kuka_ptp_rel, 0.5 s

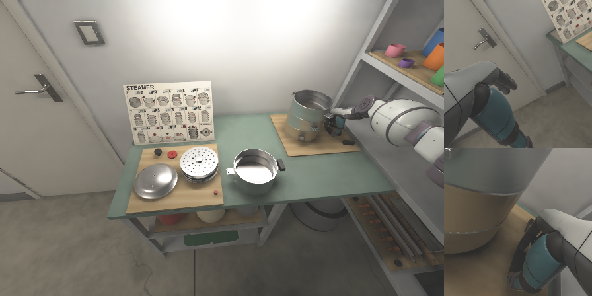R joints 81 53 -69 39 98 -39 -26, 843 -708 30, 0 0 -100, 100 0 0, 28, tips 21 24 153, 23 90 155, 9 54 84. L joints -41 70 65 111 80 -59 3, 498 665 263, 0 0 -100, -100 0 0, 119, tips 21 14 152, 30 -130 154, 6 -130 154. Torso joints 496. Base. Head -8 47. Camera 184 -11 683, 68 -9 -73, -14 -99 0

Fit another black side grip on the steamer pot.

R: PTP_REL {A1 5.73, A2 5.29, A3 -4.14, A4 8.52, A5 -2.97, A6 -3.38, A7 7.59}
R: GRIP(12.9)
R: SET_middle({middle_x 0.0, middle_y 1.0, middle_z -3.5})
